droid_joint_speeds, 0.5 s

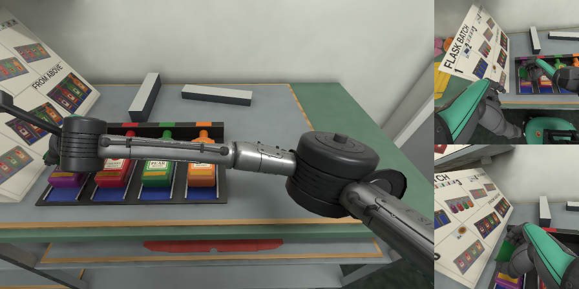R joints 81 -7 -83 87 24 -60 117, 459 322 87, 2 74 -68, 100 0 3, 44, tips 16 17 124, 21 76 125, 4 76 125, -12 76 122, -28 73 110. L joints 89 121 -54 127 -63 83 -136, 307 386 213, -15 -47 -87, -88 -35 33, 59, tips 15 3 125, 15 -96 126, 6 -44 74, -10 -40 66, -21 -39 59. Torso joints 213. Base. Head -1 35. Camera 158 -2 394, 71 -2 -70, -2 -100 0

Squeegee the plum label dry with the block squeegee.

[0.00, -0.08, 0.00, -0.10, -0.01, 0.02, -0.01, 0.70, 0.000, 0.000, 0.000, 0.000, 0.000, 0.000, 0.000, 0.001, 0.003, 0.001, -0.002, 0.000, 0.000, 0.000, 0.000, 0.00, 0.00, 0.00, 0.00, 0.00, 0.00, 0.00, 0.39, 0.000, 0.000, 0.000, 0.000, 0.000, 0.000, 0.000, 0.000, 0.000, 0.000, 0.000, 0.000, 0.000, 0.000, 0.000, 0.000, 0.000, 0.000, 0.000, 0.00, 0.00]
